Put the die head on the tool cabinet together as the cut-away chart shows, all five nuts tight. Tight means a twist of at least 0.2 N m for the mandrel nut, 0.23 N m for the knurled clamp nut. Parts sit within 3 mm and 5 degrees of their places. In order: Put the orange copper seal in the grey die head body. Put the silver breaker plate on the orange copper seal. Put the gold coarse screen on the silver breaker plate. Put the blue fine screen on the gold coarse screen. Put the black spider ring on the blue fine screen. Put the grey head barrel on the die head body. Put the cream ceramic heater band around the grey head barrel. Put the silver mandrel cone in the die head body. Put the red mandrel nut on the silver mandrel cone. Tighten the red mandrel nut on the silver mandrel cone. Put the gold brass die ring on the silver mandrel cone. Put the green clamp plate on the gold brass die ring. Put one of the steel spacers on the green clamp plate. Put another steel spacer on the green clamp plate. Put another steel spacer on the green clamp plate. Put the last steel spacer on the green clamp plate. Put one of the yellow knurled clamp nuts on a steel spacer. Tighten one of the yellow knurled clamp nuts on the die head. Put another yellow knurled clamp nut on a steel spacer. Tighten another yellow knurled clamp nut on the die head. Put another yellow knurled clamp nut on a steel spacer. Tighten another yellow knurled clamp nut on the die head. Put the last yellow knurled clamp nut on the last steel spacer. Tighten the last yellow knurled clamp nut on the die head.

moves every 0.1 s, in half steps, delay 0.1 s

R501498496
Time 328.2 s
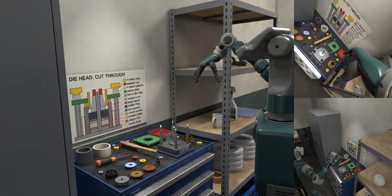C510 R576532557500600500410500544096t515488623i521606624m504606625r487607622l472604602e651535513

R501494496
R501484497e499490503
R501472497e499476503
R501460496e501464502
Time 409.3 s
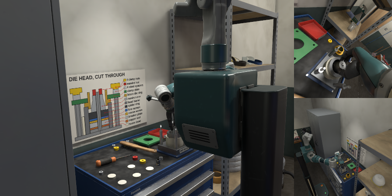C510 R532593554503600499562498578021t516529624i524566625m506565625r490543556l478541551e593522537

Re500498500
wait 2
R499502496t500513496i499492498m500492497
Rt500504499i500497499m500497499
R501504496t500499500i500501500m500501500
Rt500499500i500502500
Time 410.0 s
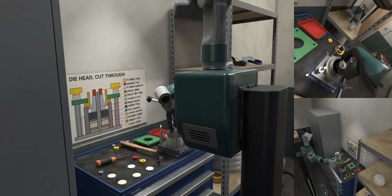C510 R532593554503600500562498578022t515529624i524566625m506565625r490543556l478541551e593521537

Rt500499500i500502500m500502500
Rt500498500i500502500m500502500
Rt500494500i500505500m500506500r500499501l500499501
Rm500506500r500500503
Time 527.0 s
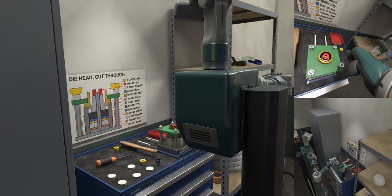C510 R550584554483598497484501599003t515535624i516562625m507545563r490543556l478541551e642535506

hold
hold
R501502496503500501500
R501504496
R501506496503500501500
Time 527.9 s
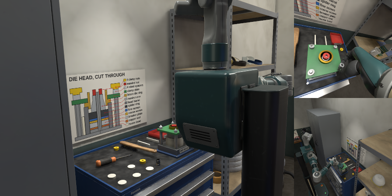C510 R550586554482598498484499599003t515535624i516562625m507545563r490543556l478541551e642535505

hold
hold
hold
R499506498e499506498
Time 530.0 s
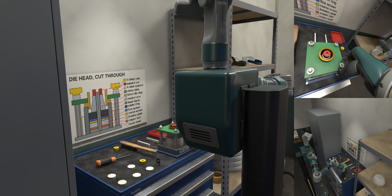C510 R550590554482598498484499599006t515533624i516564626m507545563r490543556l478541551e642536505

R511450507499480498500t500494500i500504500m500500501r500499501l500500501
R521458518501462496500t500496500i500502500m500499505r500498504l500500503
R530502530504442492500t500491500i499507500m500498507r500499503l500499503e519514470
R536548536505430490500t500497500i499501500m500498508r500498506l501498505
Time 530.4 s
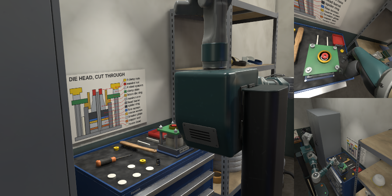C510 R553581557485599495466499594012t515529624i516567626m507544566r490542558l478541553e645538501

R539568537505426492500t500494500i499505500m499500506r500500504
R538568535508428493500t500499500i500499500r500500504l500500503
R535566532509430495500t500495500i500504500m500500502r500500502l500500502
R534566530511432494500t500496500m500500502r500500502
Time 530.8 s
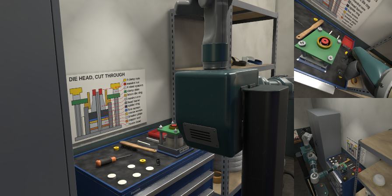C510 R560593564494600493427500569018t515524624i515571626m506543573r490541563l478540557e646537500

R534562530511434494500
R531558527509438497500t500497500i500503500r500499501l501500501
R523550521508450497500r500499501e467482544
R514542510506470498500e474478535
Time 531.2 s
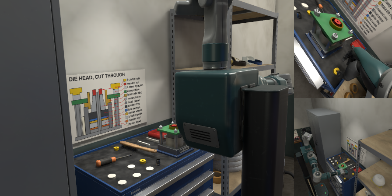C510 R568607571499600498404500528024t515520624i515574626m506543574r490541565l478539559e641535507

R504532501
R501518496
R499504496501500502500
hold
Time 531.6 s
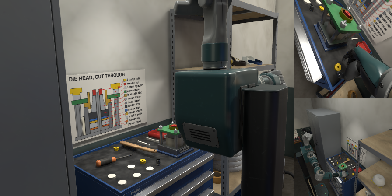C510 R570614573500600500401500515026t515519624i515576626m506543574r490540566l479539559e637532511

hold
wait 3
R501496496
hold
hold
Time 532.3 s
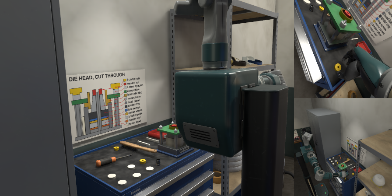C510 R570614573500600500401500516026t515519624i515576626m506543574r490540566l479539559e638532511

hold
R501514496
R500528494
R501534496
R499528496t500504500i500495500
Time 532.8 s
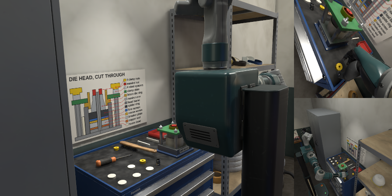C510 R570617573500600500401500516026t515519624i515576626m506543574r490540566l479539559e637532512

R501516496t500509500i500490500
R501504496t500512500i500487500
Rt500504500i500495499
Rt501509498i501490497m500500498r500500498l500500499
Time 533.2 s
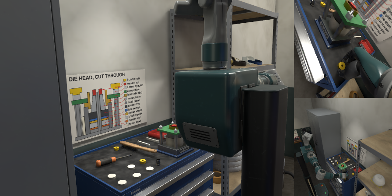C510 R570621573500600500401500516014t515526625i515567626m506543574r490540566l479539559e635532514

Rt502517495i503482494m500500497r500500497l500500497
Rt502521493i503480493m500500497
R499494496i503480493m500500497r500500497l501500498
R499474496t502521493i503479492m500500497r500500497l501501498
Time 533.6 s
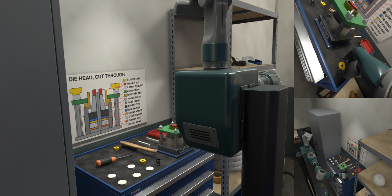C510 R570621573500600500401500516011t515528624i516565625m506544572r490540563l479540557e635532514

R498448494500496500500m500500497l501501498
R493416488500486500500i503479493m500500497r500500497l500500498
R484396480500470500500m500500497l500500498
R470394470500448500500m500500497r500501497l500500498
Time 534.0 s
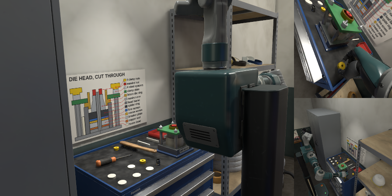C510 R569612572499600500401499511011t515528624i516565625m506544568r490540560l479540554e638532511

R458400462500428500500
R453406458499416498500m500500497l500501498
R452408456499414498500
R449410455498414501500m500501498r499501499
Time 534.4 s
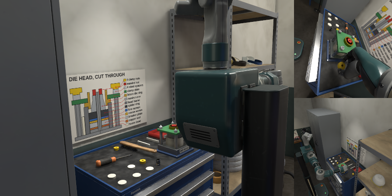C510 R562591565500600501406500466011t515528624i515565625m506544565r490541557l479541552e635530514

R449420455498414501500
R455456459497424499500
R464496466499438498500r500502499
R479526478500464500500
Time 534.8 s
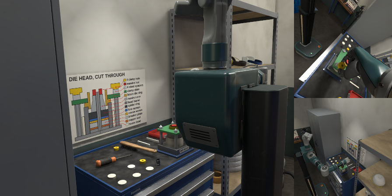C510 R552576557500600500441500419012t515528624i515565625m506545563r490542556l478541551e623526524

R491536488498486501500
R500528494
R501512496
R499504496
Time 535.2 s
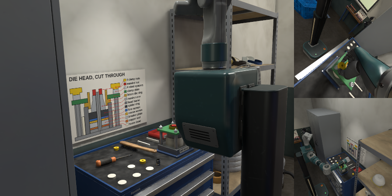C510 R550582555500600499455499411012t515528624i515565625m506545563r490543556l478541551e619526527

hold
R499498496
hold
R501498496
R502502495503500501500
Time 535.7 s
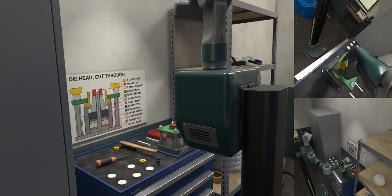C510 R549583554500600499455499411012t515528624i515565625m506545563r490543556l478541551e619526527

R505506496
R503508497
R501510496
R499510496
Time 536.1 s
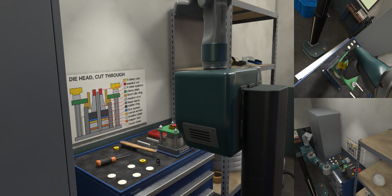C510 R550584554499600500455500411012t515528624i515565625m506545563r490543556l478541551e619527527

R501510496
hold
hold
hold
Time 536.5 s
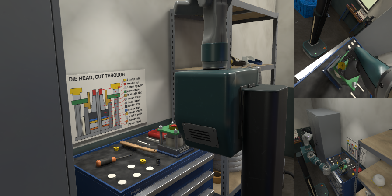C510 R550586554499600501455500411012t515528624i515565625m506545563r490543556l478541551e619527527

R501502496500546500500
R501502496500592500500
R501502497501616502500
R501502497500616500500
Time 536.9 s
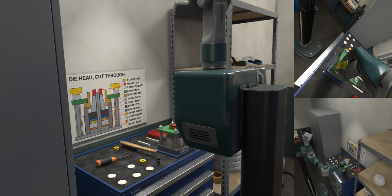C510 R550586554500600501430500429012t515528624i515565625m506545563r490543556l478541551e626528522

R501502497500612500500
R501502497500606500500
R501502497503598501500
R501502497503590501500
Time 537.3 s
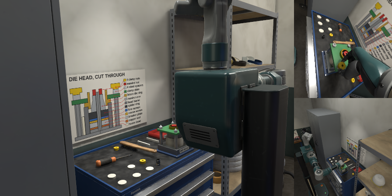C510 R550586554501600501400501509011t514529624i515565625m506545563r490543556l478541551e641530507

R501502497500586500500
R501502497500584500500
R501502497500584500500
R503502497500586500500
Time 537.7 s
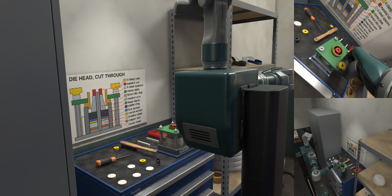C510 R550586554501600500424500565011t514529624i515565625m506545563r490543556l478541551e643529505

R503502497499590498500
R503504497501596497500t504519494i503480493
R502504495501604497500
R502502495499612498500
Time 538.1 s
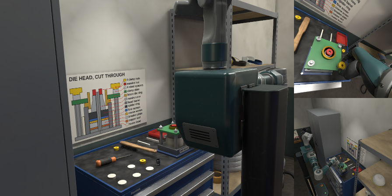C510 R550586554501600500470501595011t515529624i515565625m506545563r490543556l478541551e638529511

R502502495499616498500t502521493i503478492
R502502495499618498500
R502502495499618498500
R502502495499618496500
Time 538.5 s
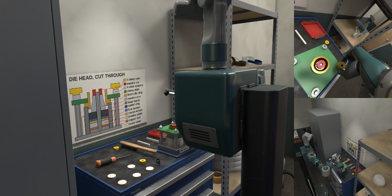C510 R550586554499600499548501588011t516528624i515565625m506545563r490543556l478541551e620530526

R502502495499618496500
R502502495499616498500t501520494i503480494e429438526
R502500495499588498500t500509498i501491498
R501500496499544498500t500499500i500501500
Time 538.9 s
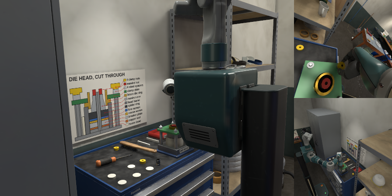C510 R550586554499600499597501523011t516528624i515565625m506545563r490543556l478541551e604524534

R502502495499482498500e502492499
R500502494500426500500t501499500i500501500
R498500494500394500500t500499500i500502500
R499498496503386501500t499497500i500503500
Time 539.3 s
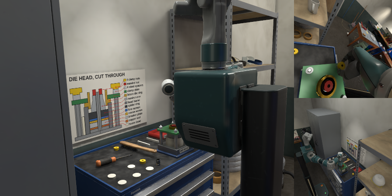C510 R550586554500600499596500528015t517526624i515567625m506545563r490543556l478541551e604521534

R499498498503386501500t499494500i501505500m500499505r500498504l500500503
R499498498503386501500t499495500m500498507r500499503l500499503
R499498498501386502500i500503500m500499508r500498506l501498506
R499496498501386502500m500500506r500499504l500499503
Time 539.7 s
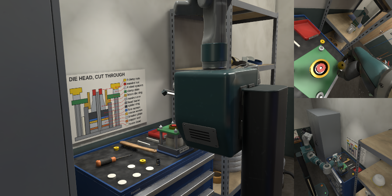C510 R550586554500600499535501594023t516521624i515573626m506543568r490542559l478541554e626527522

R501498497503390501500m500501504r500500504l500500503
R501498497503394501500r500500502l500500502e577534419
R501498496501400502500r500500502
R497498499499408503500m500500501r500500502l500500501
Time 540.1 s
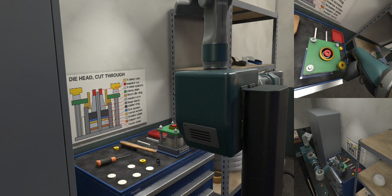C510 R550586554501600500458501591024t515520624i515574625m506544573r490541564l478540558e641533507

R500500500499414503500r500500502l501500501
R498498501499416504500r500499501e510506486
R500498500499416504500r500499501
R499498498501414502500
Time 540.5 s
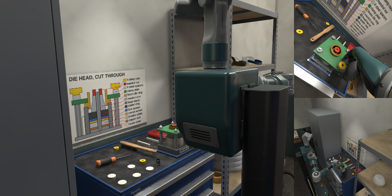C510 R550586554501600500417501555024t515520624i515574625m506544574r490541566l479540559e643534504

R499498498500410500500
R497498497500406500500
R497498497498400501500
R499498496498392501500
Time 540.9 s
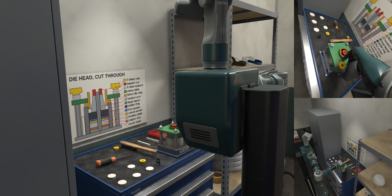C510 R550586554500600500401500485024t515520624i515574625m506544574r490540566l479539559e636531513

R499498498500386500500
R499498498500386500500
R499498496500386500500
R501498496500384500500e409472553
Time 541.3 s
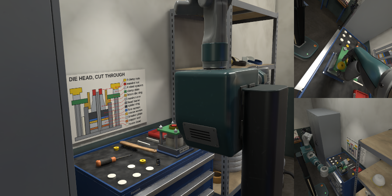C510 R550586555500600500434500425024t515520624i515574625m506544574r490540566l479539559e624527523

R502500495501384497500
R501498497501386497500e419478536
R501500496501386497500
R501498497501386497500t500501500i500499500e445484518
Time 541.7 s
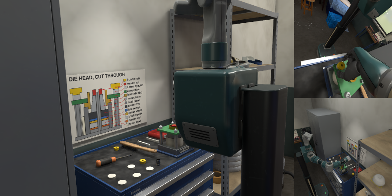C510 R550586554499600499521500402024t515520624i515574625m506544574r490540566l479540559e604521534

R501498497501414497500t500506500i500493500
R501498497501456497500t499505500i500494500
R501500497502486499500t500507499i501493499m500500499r500500499
R502500499502496499500t500501500i500497500m499500500r500501500
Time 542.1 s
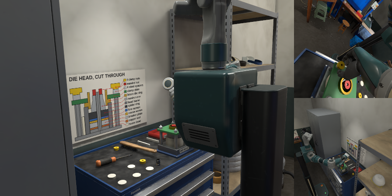C510 R550586554500600499565500424016t515525624i515568625m506544574r490540566l479540559e600520535

Rt500503500i500496500
Rt500503500i500495499
R499498496t501512497i502487496m500500497r500500497l500500498
Rt502520494i503479493
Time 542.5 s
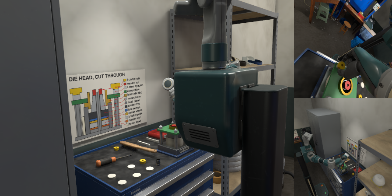C510 R550586554500600500566500425013t515527624i515566625m506543574r490541566l479540559e599520535

R499498496500514500500m501500497r500500497l500500497
R499498496500554500500t502521493i503478492m501500497r500500497
R499498498500594500500m500500497r500500497l501501498e533510490
R501498497500612500500m500500497r500500497l501501498
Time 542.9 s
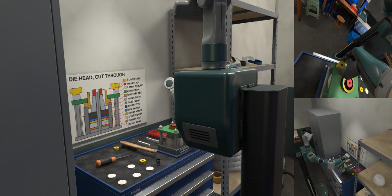C510 R550586554500600500545500411011t515528624i515565625m507544569r490541562l479540556e601521535

R501498497500614500500m500500497r500500497l500501498
R501498496501614502500
R499498496503614501500m500500497r500501497l500500498
R501498496500614500500
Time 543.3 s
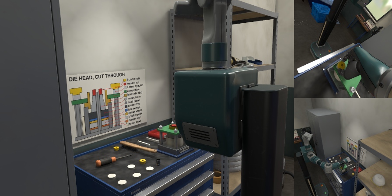C510 R550586555500600500455500411011t515528624i515565625m507544565r490541558l479541553e618525527

R501498496500614500500m500501498l500501498
R501498496500614500500
R501498496501612502500m500501499r499501499e575530430
R501498496501608502500
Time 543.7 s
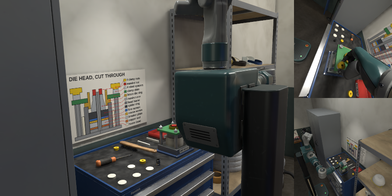C510 R550586555501600500407500462012t515528624i515565625m507545563r490542557l478542551e631529518

R501498496502602499500e549526442
R499498496502594499500
R499500496501588502500
R499500496500586500500e516508479
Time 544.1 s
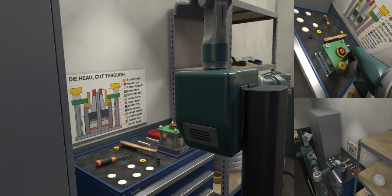C510 R550586555500600500405500533012t514528624i515565625m507545563r490542556l478542551e642534506

R499500496499584498500
R499500496501584497500
R499500496501588497500
R499498496501594497500
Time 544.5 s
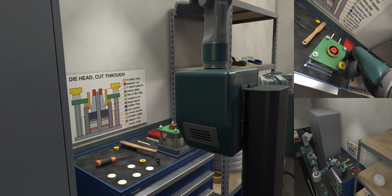C510 R550586554499600499441500581012t514528624i515565625m507545563r490542556l478542551e643534505

R499498496501600497500
R499500496501608497500
R499500496499614498500
R499498496499616496500
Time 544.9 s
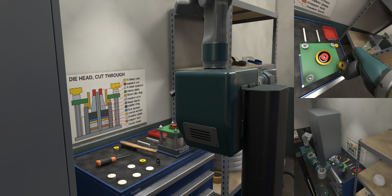C510 R550586555498600500521501598012t513528624i515565625m507545563r490542556l478542551e627528521

R499500496499614496500e396470566
R499500496501614496500
R499498496499616496500
R499498496499616496500t506521493i504479493r500501500e426490529
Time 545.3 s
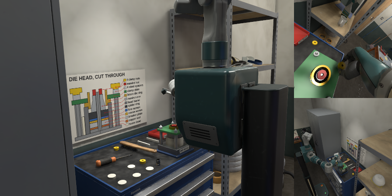C510 R550586555498600501586501550012t513529624i515565625m507545563r490542556l478542551e608524532

R499498496499602496500t503514496i502486496
R499498496499564496500t500503499i500497499r500500499
R499498496497512499500t499499500i499500500r500499500e494496502
R501498496498452501500t500498500i500501500
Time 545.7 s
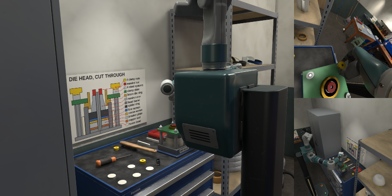C510 R550586555500600500600500505013t513528623i515567625m507545563r490543556l478542551e601523535

R501498496500408500500t500497500i500501500
R502498495502388499500t500497500i500501499e559502474
R501498496502386499500t500494500i500504499m500499503r500499502l500499501
R499498496500386500500t501495501i501505500m500499506r500499506l501497503
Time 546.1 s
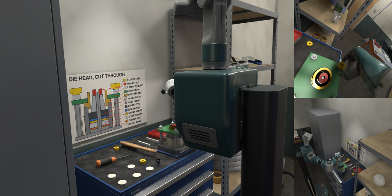C510 R549586554499600500570501572018t513524623i515570625m507545564r490542557l478542551e613523530

R501498496500386500500i500503501m500500506l501498505
R501498496502386499500t501498501m500500506l500499503
R503498497503388501500m500500505r500500502l500500502
R501500497501394502500t501500500r500500502l500500502
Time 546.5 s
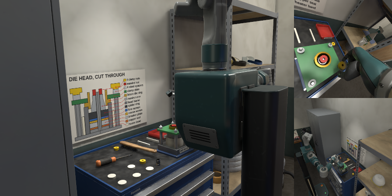C510 R550586554500600499495501600024t514520625i515573626m507544572r490541562l478539556e633531516

R501500497501400502500r500500502
R502500499501404502500m499500501r500500502l500500502
R502500499501410502500r500500502
R500500500501414502500m500500501l501500502
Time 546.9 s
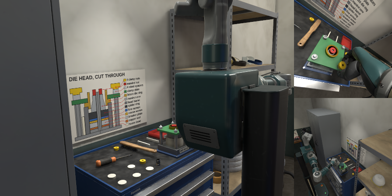C510 R550586554501600500432500573023t515520624i515573626m506544573r490541565l478539558e643534505

R500498500499414503500
R500498500498416501500
R500498500500414500500
R499500498500408500500
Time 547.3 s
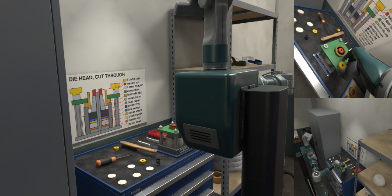C510 R550586554501600500402501520023t515520624i515573626m507544574r490541566l479539559e642533507

R499498498498402501500
R497498499498396501500
R497498499500390500500e429474568
R499500496500386500500
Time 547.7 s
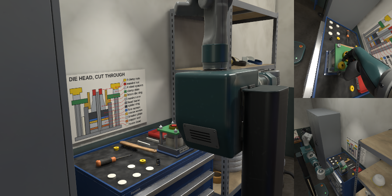C510 R550586554500600500409500458023t515520624i515573626m507544574r490541566l479539559e634531515

R499498496500384500500
R499498496500384500500
R499498496502384499500e407466549
R501500496501386497500
